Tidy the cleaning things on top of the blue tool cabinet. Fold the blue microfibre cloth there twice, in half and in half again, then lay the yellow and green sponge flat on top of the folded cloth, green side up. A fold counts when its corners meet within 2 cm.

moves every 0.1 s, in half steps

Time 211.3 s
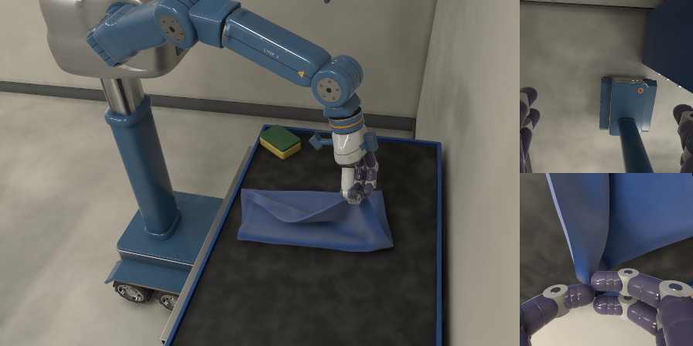C542 R537661408519595476548512587000t500481627i512496628m488496628e452587463 L540630587500600500474500404126t500575645i512426647m488426647e459548609

R496512556485506521500
R484518536
hold
hold
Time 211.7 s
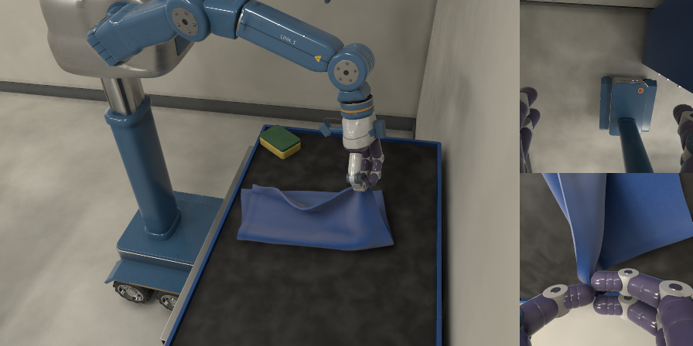C542 R539660412514595470549519585000t500481627i512496628m488496628e456587469 L540630587500600500474500404126t500575645i512426647m488426647e459548609

hold
R473518513501500506500
hold
hold
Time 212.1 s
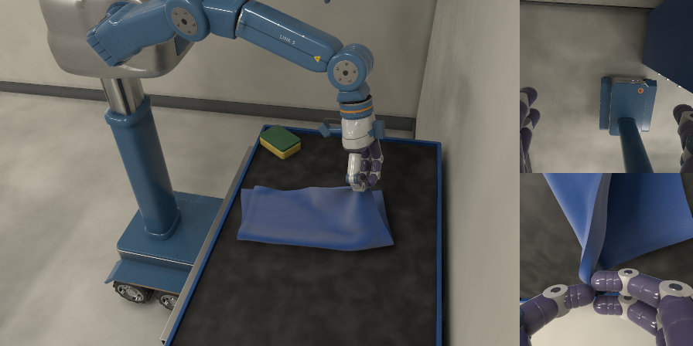C542 R539660412514594470549520585000t500481627i512496628m488496628e456587469 L540630587500600500474500404126t500575645i512426647m488426647e459548609

hold
hold
hold
hold
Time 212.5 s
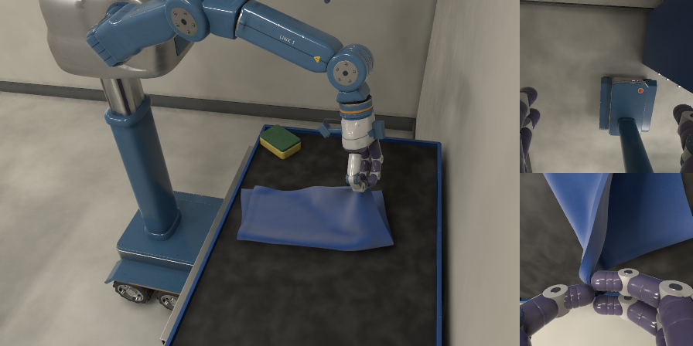C542 R539660412514594470549520585000t500481627i512496628m488496628e456587469 L540630587500600500474500404126t500575645i512426647m488426647e459548609

hold
hold
hold
hold
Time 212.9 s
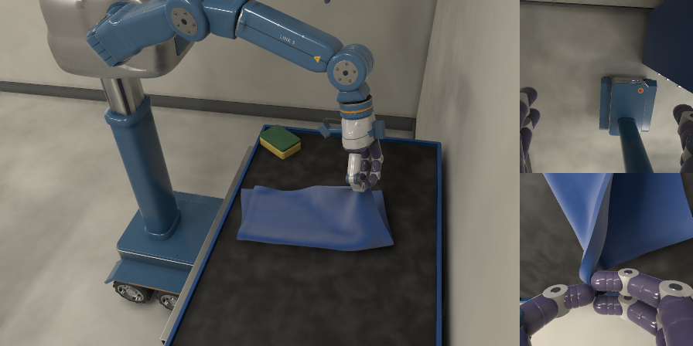C542 R539660412514594470549520585000t500481627i512496628m488496628e456587469 L540630587500600500474500404126t500575645i512426647m488426647e459548609

hold
R485522528501500506500
R494526545498502506500
R502534558495502506500
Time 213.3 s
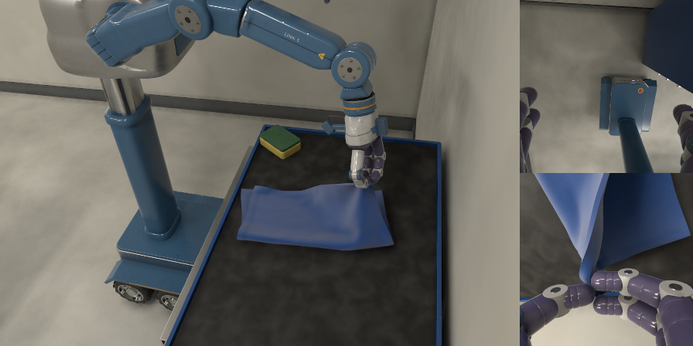C542 R541661416513594468550522584000t500481627i512496628m488496628e457587471 L540630587500600500474500404126t500575645i512426647m488426647e459548609

R506540563493502507500
R508550565491502506500
R505554558491504506500
R500562552492502504500
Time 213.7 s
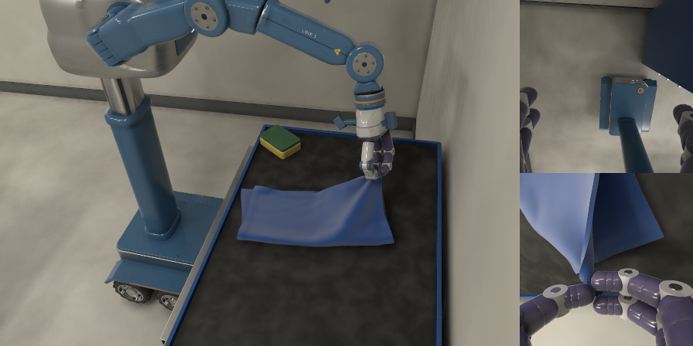C542 R548667426512591461551528581000t500481627i512496628m488496628e463590478 L540630587500600500474500404126t500575645i512426647m488426647e459548609

R496564544493502503500
R490564537493502503500
R488556531493502503500
R478542521
